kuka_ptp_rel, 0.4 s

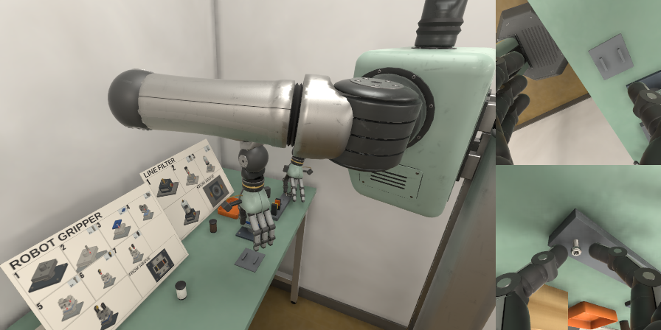R joints 77 49 -124 73 -34 12 -30, 552 -364 40, 11 24 -96, -87 49 3, 20, tips 0 -20 145, 23 102 129, 0 18 146, -23 103 129. L joints 95 30 -115 128 -69 -11 -14, 363 125 204, 0 1 -100, 94 -34 0, 99, tips 0 59 145, 23 -58 147, 0 -58 147, -23 -58 147. Torso joints 941. Base. Camera -39 609 714, 59 -68 -43, -76 -66 0

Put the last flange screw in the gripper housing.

R: PTP_REL {A1 -0.06, A2 -0.04, A3 0.00, A4 -0.11, A5 0.04, A6 0.05, A7 -0.03}
R: GRIP(7.5)
R: SET_thumb({thumb_x 0.0, thumb_y 4.8, thumb_z -0.5})
R: SET_middle({middle_x 0.0, middle_y -5.2, middle_z -0.5})
R: SET_ring({ring_x 0.0, ring_y -1.4, ring_z 0.9})
L: GRIP(99.9)
